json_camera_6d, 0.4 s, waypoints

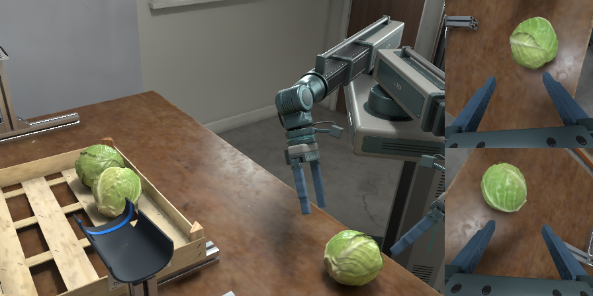R 204 128 985, 18 98 -5, -55 5 -83, 80. L 361 191 886, -55 72 42, 55 -6 83, 80. Camera 752, 1 -87 -50
{"right": {"position": [0.204, 0.128, 0.985], "rotation": [0.814, -0.177, -0.553, -0.553, 0.054, -0.831], "gripper": 0.080}, "left": {"position": [0.361, 0.191, 0.886], "rotation": [-0.621, -0.692, 0.368, 0.554, -0.056, 0.830], "gripper": 0.080}}

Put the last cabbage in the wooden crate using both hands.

{"right": {"position": [0.203, 0.186, 1.018], "rotation": [0.812, -0.186, -0.553, -0.555, 0.048, -0.831], "gripper": 0.080}, "left": {"position": [0.361, 0.250, 0.919], "rotation": [-0.618, -0.696, 0.366, 0.551, -0.052, 0.833], "gripper": 0.080}}
